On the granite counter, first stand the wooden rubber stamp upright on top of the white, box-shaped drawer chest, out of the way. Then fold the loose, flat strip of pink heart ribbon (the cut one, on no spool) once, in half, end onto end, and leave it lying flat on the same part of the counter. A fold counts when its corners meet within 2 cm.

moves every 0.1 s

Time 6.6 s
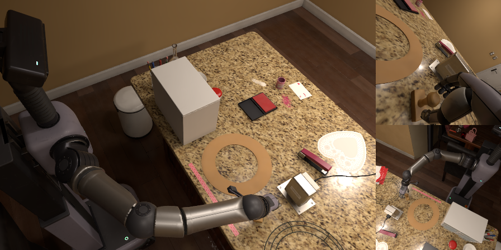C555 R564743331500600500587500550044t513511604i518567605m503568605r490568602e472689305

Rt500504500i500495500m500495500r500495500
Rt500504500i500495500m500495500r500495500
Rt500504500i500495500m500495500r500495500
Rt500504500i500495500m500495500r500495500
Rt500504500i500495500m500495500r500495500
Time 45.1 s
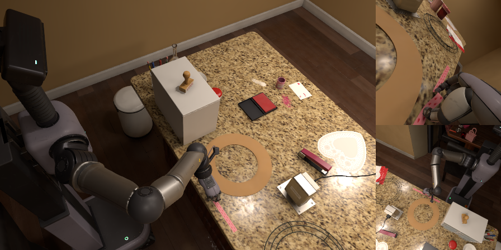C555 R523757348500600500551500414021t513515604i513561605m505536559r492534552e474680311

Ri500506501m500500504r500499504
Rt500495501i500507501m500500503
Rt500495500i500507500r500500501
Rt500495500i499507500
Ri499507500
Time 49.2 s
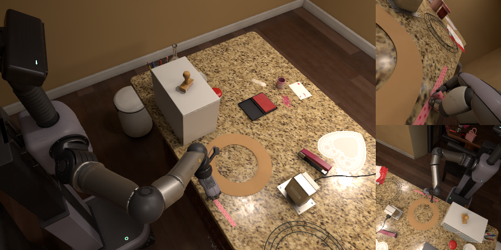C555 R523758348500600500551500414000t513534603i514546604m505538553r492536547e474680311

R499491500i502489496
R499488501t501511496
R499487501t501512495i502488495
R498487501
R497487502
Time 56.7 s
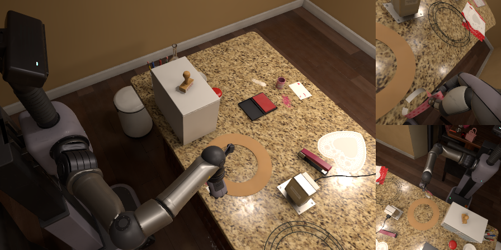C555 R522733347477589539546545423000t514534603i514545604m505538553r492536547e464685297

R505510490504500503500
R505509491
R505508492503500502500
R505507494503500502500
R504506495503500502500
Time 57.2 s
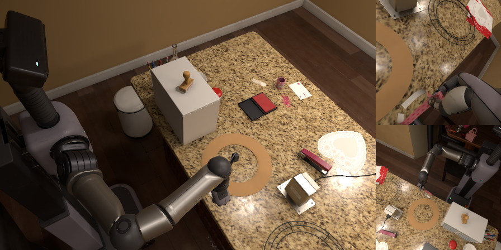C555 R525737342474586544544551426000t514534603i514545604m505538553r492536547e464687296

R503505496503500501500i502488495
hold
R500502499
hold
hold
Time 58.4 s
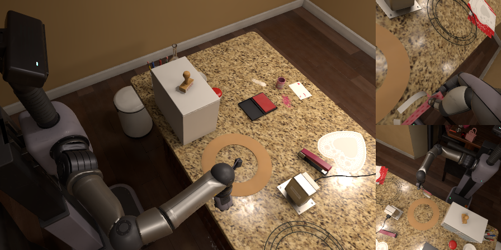C555 R526739339473585545544553427000t514534603i514545604m505538553r492536547e463688296

R506497490
R507497489
R507497489499501499500
R506498490
R505499492498500499500
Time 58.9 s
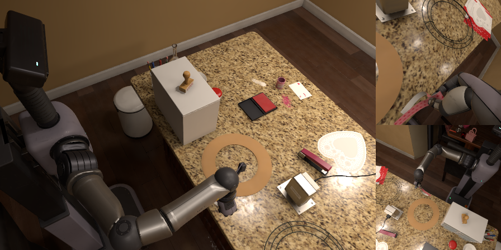C555 R529738335474586544544551426000t514534603i514545604m505538553r492536547e463688296

R503499494
R501499498499500500500
hold
hold
hold
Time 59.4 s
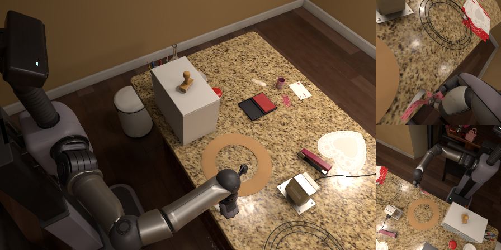C555 R530738333474587543544550425000t514534603i514545604m505538553r492536547e464688296

hold
hold
R501501499501500500500
R502502497502500501500
R503504494503500502500
R504505493503500502500
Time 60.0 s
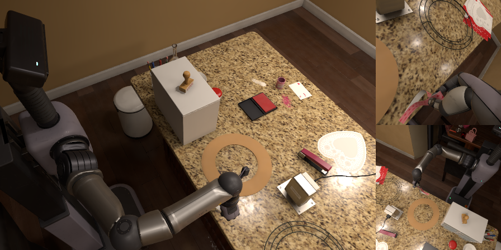C555 R531739332473585545543552427000t514534603i514545604m505538553r492536547e464688296

R505506493504500502500
R506507493504500502500
R507508492504500502500
R507509492504500502500
R507510492505500503500
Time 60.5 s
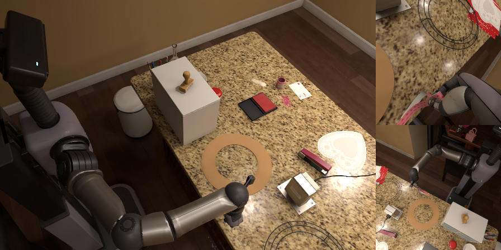C555 R534742328471582550541558430000t514533603i514545604m505538553r492536547e465688297

R506511492505500503500
R506511491505500503500
R507510491505500503500
R507509491505500503500
R506509492505500503500
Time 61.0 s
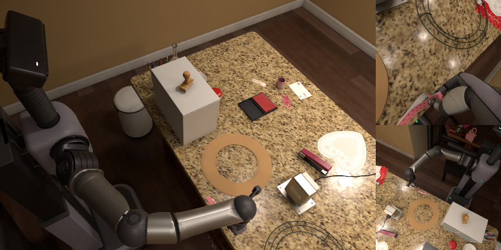C555 R537746325467576556538565435000t514533603i514545604m505538553r492536547e467688300

R506509493504500502500
R505509493504500502500
R505509494504500502500
R504509495504500502500
R504508496503500502500
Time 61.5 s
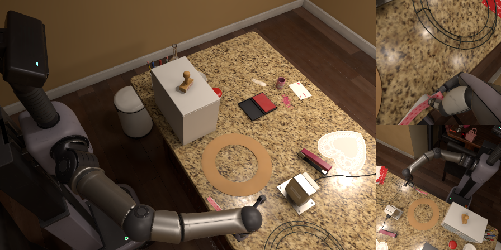C555 R539750322464572560536570438000t514533603i514545604m505538553r492536547e471689303

R502506497503500502500
R501503498
hold
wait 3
R499500500t500508497i501494498m500500502r500499502
R499500499t499496500i499505501m500497504r500498505
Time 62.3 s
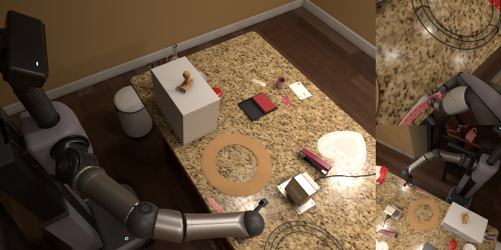C555 R540752321463569562535572440000t514533603i514545604m505538554r492536547e472690305

Rt499488501i499512501m500499508r500499506
Rt499487501i499514501r500499505
Ri499509501r500499504
Rt500496500m500500502
Rm500500501
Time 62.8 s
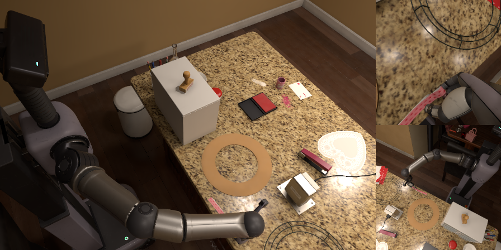C555 R540752321463569562535572440014t513521604i513558605m505536562r492534555e472690305

hold
hold
R500499500
hold
R499498499
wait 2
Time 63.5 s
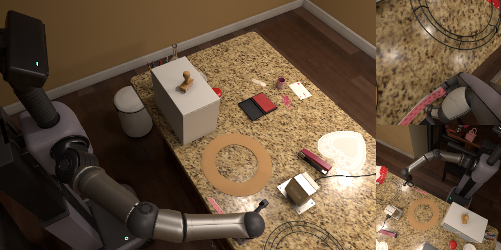C555 R540752320463569562535572440014t513521604i513558605m505536562r492534555e472690305

hold
hold
R500499499498500499500
R501499498497500498500
R502498496495500497500
R503498495494500496500
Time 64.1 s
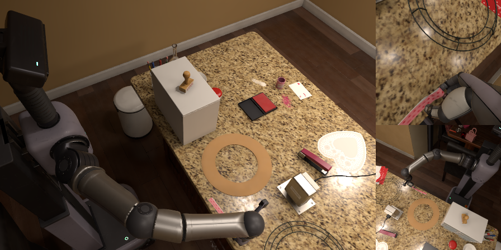C555 R540752319465572559537569438014t513521604i513558605m505536562r492534555e472690305

R504498494493500496500
R505498493493500495500
R505498493492500495500
R504497492492500495500
R504497492492500495500
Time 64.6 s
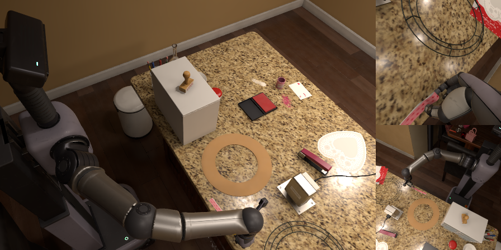C555 R542752316469580552540561431014t513521604i513558605m505536562r492534555e471688304

R505496491492500495500e498501496
R505496492492500495500
R505494493492500495500
R504494494492500495500
R503493495493500495500
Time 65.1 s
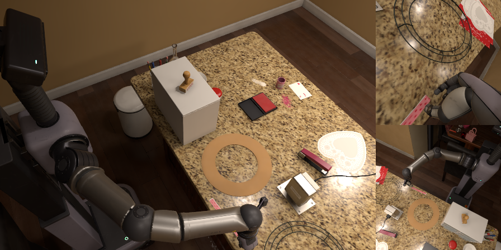C555 R545750312475587542544548425014t513521604i513558605m505536562r492534555e471688303

R502493496494500496500
R501492497495500497500
R501490497496500498500
R501489497496500498500
R501488497496500498500
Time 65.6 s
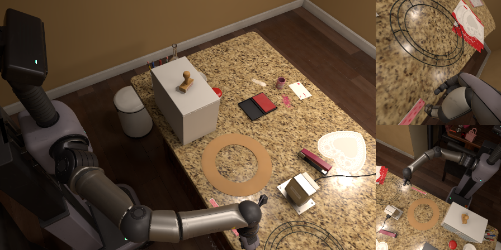C555 R546747310478591536546542422014t513521604i513558605m505536562r492534555e470687302

R501489498497500498500
R500490499497500498500
R499491500
hold
hold
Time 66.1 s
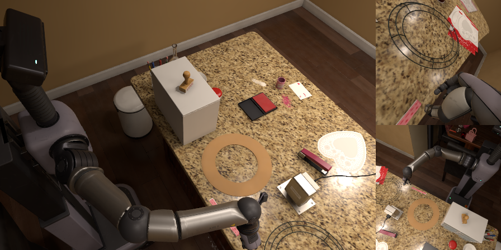C555 R547744309481592533547538420014t513521604i513558605m505536562r492534555e469686301

hold
hold
R496491504498500499500t500491500i500508500
R494482508497500498500t500483500i500517500
R491474513495500497500t500476500i500523500
R490470516494500496500t500476499i500523498
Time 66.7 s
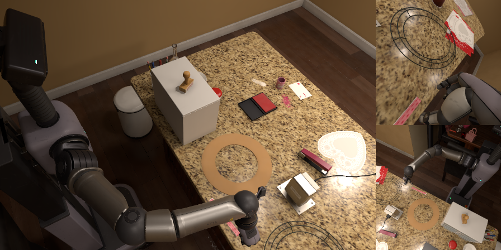C555 R545738312483594529548534419044t512501605i512579606m505536562r492534555e467685300

R488468520494500496500
R486467524493500496500
R483469527493500496500
R481471530493500496500
R479473533493500496500
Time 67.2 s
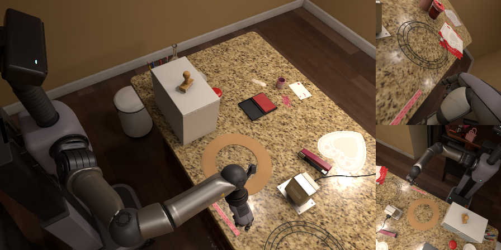C555 R539726321488597520549523416061t513489603i512589604m505536562r492534555e465682298

R478473536493500496500
R477474537493500496500e501488506
R477474537494500497500
R476477537494500497500
R475479538494500497500
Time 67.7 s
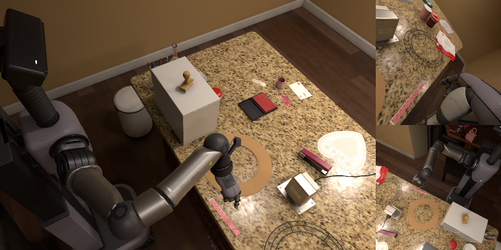C555 R531716336494599510550512414061t513489603i512589604m505536562r492534555e465676301

R474482539494500496500
R474484538494499497500
R476488537495500497500
R478491535496500498500e505484518
R481494532496500498500
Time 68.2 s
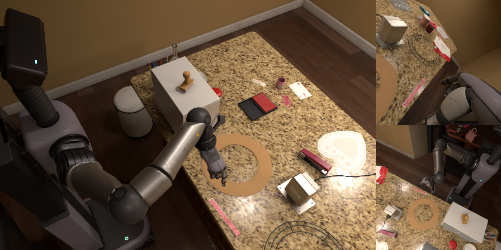C555 R521711351498600503551503414061t513489603i512589604m505536562r492534555e466668308

R483495526497500498500
R489497518
R493498509499500499500
hold
hold
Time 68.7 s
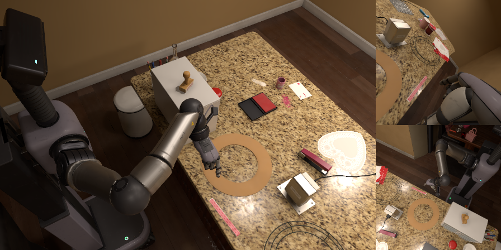C555 R518710356500600500551500414061t513489603i512589604m505536562r492534555e467664312

hold
hold
hold
hold
hold
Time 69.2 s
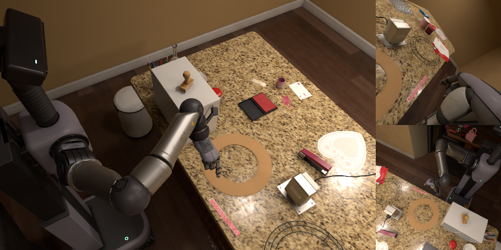C555 R518710356500600500551500414061t513489603i512589604m505536562r492534555e467664312

hold
hold
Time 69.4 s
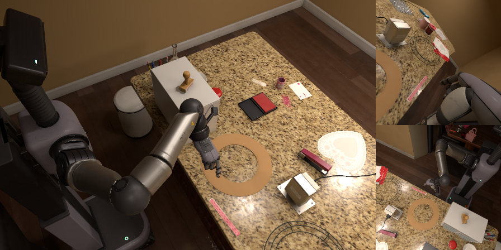C555 R518710356500600500551500414061t513489603i512589604m505536562r492534555e467664312

hold
hold
hold
hold
hold
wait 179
done
